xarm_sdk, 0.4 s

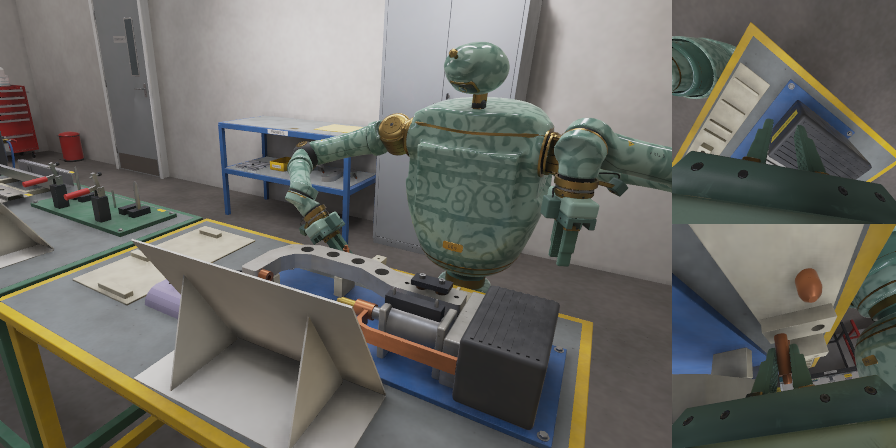R 392 -209 43, -6 70 -71, -100 -9 0, 17. L 423 300 205, 0 0 -100, 87 50 0, 30. Base. Camera 1274 388 545, -76 -54 -36, -59 81 2
right.set_servo_cartesian([392.4, -208.6, 42.8, -179.8, 44.9, -84.8])
right.set_gripper_position(132)
left.set_servo_cartesian([422.9, 299.9, 204.6, -179.9, -0.1, 120.1])
left.set_gripper_position(235)
base.move(0.0, 0.0, 0.0)

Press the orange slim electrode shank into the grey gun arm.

right.set_servo_cartesian([391.7, -208.0, 58.2, -179.7, 44.9, -84.8])
right.set_gripper_position(1)
left.set_servo_cartesian([422.9, 299.9, 204.6, -179.9, -0.2, 120.1])
